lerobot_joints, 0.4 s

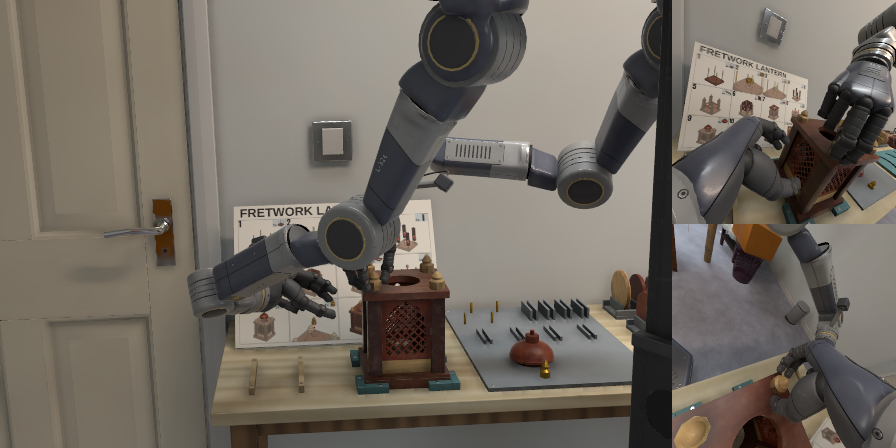R joints 0 43 -52 66 62 -72 -56, 446 106 187, 1 -1 -100, -15 99 -1, 34, tips 15 22 124, 24 71 126, 7 71 125, -10 40 65, -22 40 59. L joints 22 38 8 23 65 -93 -60, 502 165 144, -35 -80 -49, -84 51 -22, 51, tips 15 -14 125, 24 -80 126, 6 -80 126, -10 -40 66, -21 -39 59. Torso joints 772. Base. Camera -661 887 581, 82 -53 -21, -54 -84 -3
{"right_j1.pos": 0.0, "right_j2.pos": 42.8, "right_j3.pos": -52.3, "right_j4.pos": 65.8, "right_j5.pos": 62.0, "right_j6.pos": -72.3, "right_j7.pos": -56.1, "right_grip.pos": 36, "right_thumb_x.pos": 14.9, "right_thumb_y.pos": 22.0, "right_thumb_z.pos": 123.9, "right_index_x.pos": 24.1, "right_index_y.pos": 71.3, "right_index_z.pos": 125.6, "right_middle_x.pos": 6.6, "right_middle_y.pos": 71.1, "right_middle_z.pos": 125.3, "right_ring_x.pos": -9.8, "right_ring_y.pos": 40.5, "right_ring_z.pos": 65.5, "right_little_x.pos": -21.9, "right_little_y.pos": 39.7, "right_little_z.pos": 58.7, "left_j1.pos": 22.1, "left_j2.pos": 38.2, "left_j3.pos": 8.0, "left_j4.pos": 23.4, "left_j5.pos": 65.1, "left_j6.pos": -93.3, "left_j7.pos": -60.0, "left_grip.pos": 53, "left_thumb_x.pos": 14.7, "left_thumb_y.pos": -13.7, "left_thumb_z.pos": 124.7, "left_index_x.pos": 24.2, "left_index_y.pos": -79.9, "left_index_z.pos": 125.7, "left_middle_x.pos": 5.9, "left_middle_y.pos": -80.0, "left_middle_z.pos": 125.6, "left_ring_x.pos": -9.8, "left_ring_y.pos": -40.4, "left_ring_z.pos": 66.2, "left_little_x.pos": -21.2, "left_little_y.pos": -39.1, "left_little_z.pos": 59.4, "t1.pos": 771.6, "forward.pos": 0.0, "left.pos": 0.0, "turn_left.pos": 0.0}

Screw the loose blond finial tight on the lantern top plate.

{"right_j1.pos": -16.0, "right_j2.pos": 59.7, "right_j3.pos": -51.4, "right_j4.pos": 33.1, "right_j5.pos": 78.7, "right_j6.pos": -91.5, "right_j7.pos": -104.9, "right_grip.pos": 36, "right_thumb_x.pos": 15.1, "right_thumb_y.pos": 21.6, "right_thumb_z.pos": 123.9, "right_index_x.pos": 24.1, "right_index_y.pos": 71.6, "right_index_z.pos": 125.6, "right_middle_x.pos": 6.6, "right_middle_y.pos": 70.3, "right_middle_z.pos": 125.3, "right_ring_x.pos": -9.9, "right_ring_y.pos": 40.0, "right_ring_z.pos": 65.8, "right_little_x.pos": -20.9, "right_little_y.pos": 38.7, "right_little_z.pos": 59.7, "left_j1.pos": 22.1, "left_j2.pos": 38.0, "left_j3.pos": 8.0, "left_j4.pos": 23.8, "left_j5.pos": 65.1, "left_j6.pos": -93.5, "left_j7.pos": -59.8, "left_grip.pos": 54, "left_thumb_x.pos": 14.6, "left_thumb_y.pos": -13.9, "left_thumb_z.pos": 124.8, "left_index_x.pos": 24.2, "left_index_y.pos": -80.1, "left_index_z.pos": 125.7, "left_middle_x.pos": 5.8, "left_middle_y.pos": -79.9, "left_middle_z.pos": 125.6, "left_ring_x.pos": -9.9, "left_ring_y.pos": -40.4, "left_ring_z.pos": 66.2, "left_little_x.pos": -21.0, "left_little_y.pos": -39.0, "left_little_z.pos": 59.4, "t1.pos": 771.6, "forward.pos": -0.1, "left.pos": 0.0, "turn_left.pos": 0.0}
